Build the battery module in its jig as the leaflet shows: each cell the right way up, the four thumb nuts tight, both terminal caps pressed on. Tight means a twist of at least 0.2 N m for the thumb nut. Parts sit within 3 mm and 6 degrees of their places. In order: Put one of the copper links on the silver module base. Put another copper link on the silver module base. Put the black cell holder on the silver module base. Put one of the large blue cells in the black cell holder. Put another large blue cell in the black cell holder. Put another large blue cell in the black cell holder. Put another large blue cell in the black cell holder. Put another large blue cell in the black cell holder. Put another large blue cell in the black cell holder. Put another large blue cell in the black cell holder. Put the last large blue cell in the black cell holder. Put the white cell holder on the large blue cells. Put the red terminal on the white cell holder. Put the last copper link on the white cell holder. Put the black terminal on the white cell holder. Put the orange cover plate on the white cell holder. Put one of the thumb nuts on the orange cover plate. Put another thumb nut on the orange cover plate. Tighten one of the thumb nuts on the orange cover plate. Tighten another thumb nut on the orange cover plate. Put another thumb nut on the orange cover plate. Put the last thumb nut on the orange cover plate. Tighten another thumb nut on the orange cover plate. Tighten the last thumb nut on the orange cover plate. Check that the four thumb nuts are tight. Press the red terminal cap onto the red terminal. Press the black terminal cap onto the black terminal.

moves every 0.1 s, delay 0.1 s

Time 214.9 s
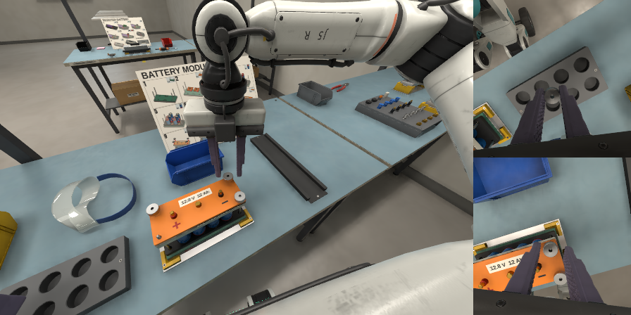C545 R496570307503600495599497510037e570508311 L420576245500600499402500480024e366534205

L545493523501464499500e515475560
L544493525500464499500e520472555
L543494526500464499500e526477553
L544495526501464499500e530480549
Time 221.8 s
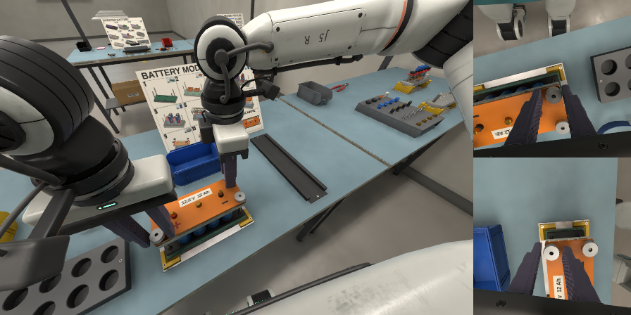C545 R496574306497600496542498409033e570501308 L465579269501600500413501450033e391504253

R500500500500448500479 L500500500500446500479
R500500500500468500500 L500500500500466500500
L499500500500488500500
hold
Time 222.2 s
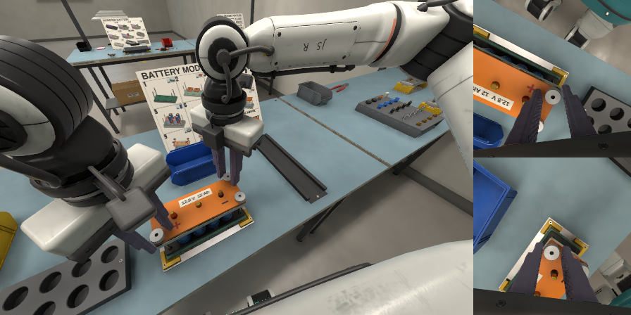C545 R496574306499600495586498449024e571507310 L467578270501600500460501408033e393498251

R500500500500500499500 L500500500
hold
R500500500500504500500 L501500501500504500500
R500500500500523500500e500492497 L501500501500523500500
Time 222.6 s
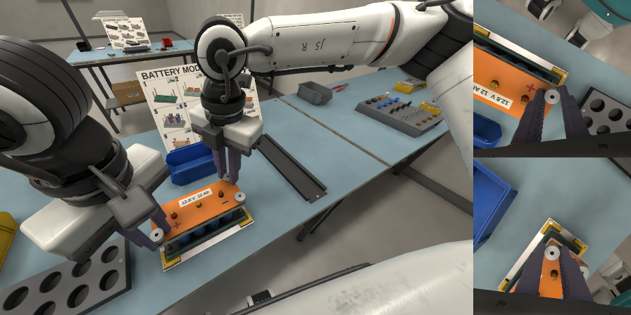C545 R496574306500600495586498449024e570506310 L467579270501600500459500409024e393498251

R500501500500543500500 L501500501500543499500
R500501500500551500500 L501500502500552499500e497512505
R500501500500553501500 L501500502500554499500
R500501500500553501500e500488494 L502500502501554499500
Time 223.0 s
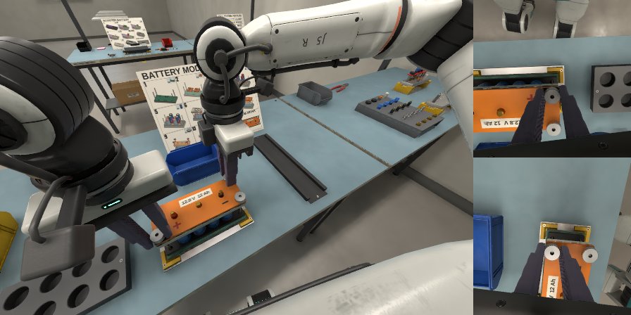C545 R496575306497600496539498408024e570503309 L465579268501600499413500450024e392502252

R500501500500553500500 L502500503501554499500
R500501500500553500500 L502500502501554499500
R500501500500554501500e498487493 L503500502501554499500
R500501500500554501500 L503500502501554499500
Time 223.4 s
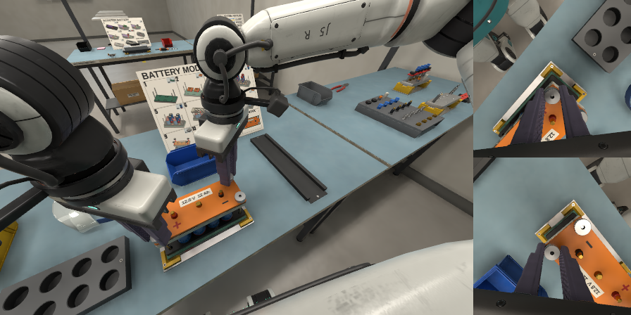C545 R495574305495600500459498409024e570498306 L461578269500600499404500529024e391508255

R500502499500553500500e496485492 L503500501500554499500e499511504
R500501499499553500500 L503500501500554499500
R500501500499553501500 L503500501500554499500
R500501500500553501500e496485489 L503500501500554498500
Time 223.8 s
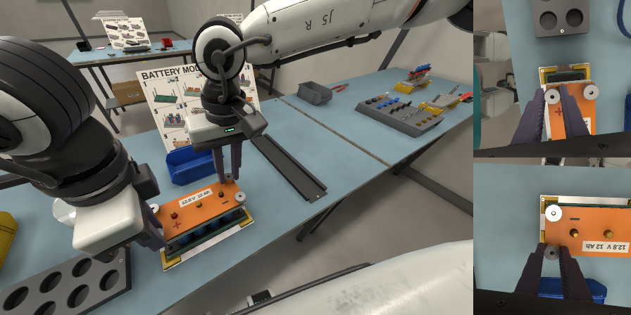C545 R495574306496600504409498458024e568491303 L460579271499600499446500584024e391513257

R500501500500553500500 L503500501500554498500
R500501499500553500500 L504500501500554499500e500510504
R500501499500553501500 L504500501500554499500e501509504
R500502499500553501500 L503500500500554499500e501512504
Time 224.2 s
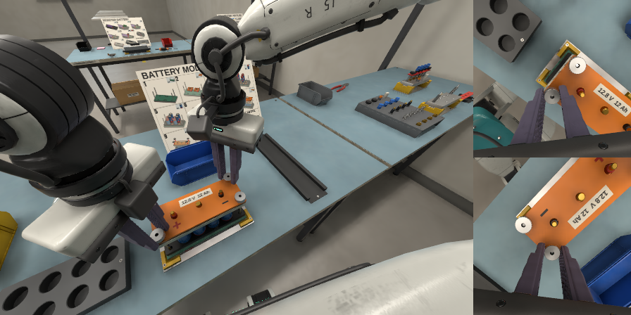C545 R494574306500600505411497546024e566484298 L460579275498600500534501594024e391518259

R500502500500553500500 L503500500500554499500
R500502500500553500500 L503500500499555499500
R500502500500550500514 L503500500499551499515e501509503
R500502500500534500509 L503500500499534499510
